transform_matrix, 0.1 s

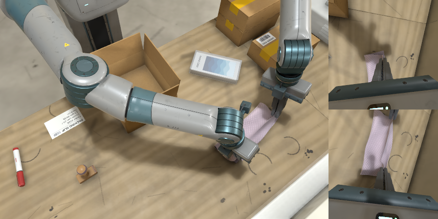R 801 79 41, 16 31 -94, 96 18 22, 3. L 765 282 50, 21 5 -98, 95 22 22, 3. Camera 885 -258 809, -40 27 -88, 57 82 -1
right matrix: -0.242 0.957 0.158 0.801 0.932 0.184 0.313 0.079 0.271 0.223 -0.937 0.041; gripper: 0.003
left matrix: -0.228 0.951 0.210 0.765 0.974 0.223 0.047 0.282 -0.003 0.215 -0.977 0.050; gripper: 0.003

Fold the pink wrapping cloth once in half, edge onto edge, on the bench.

right matrix: -0.244 0.958 0.154 0.799 0.931 0.187 0.313 0.073 0.271 0.220 -0.937 0.043; gripper: 0.001
left matrix: -0.227 0.941 0.251 0.767 0.974 0.221 0.054 0.282 -0.004 0.257 -0.966 0.053; gripper: 0.002
